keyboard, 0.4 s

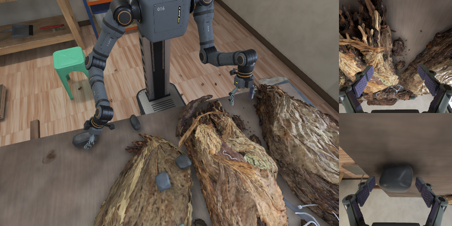R -427 876 408, -62 76 -19, 29 0 -96, 99. L 380 735 554, 14 93 -34, 92 0 39, 106. Camera 896, 2 84 55, 100 -2 0

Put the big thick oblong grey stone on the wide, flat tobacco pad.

R> s1 x46
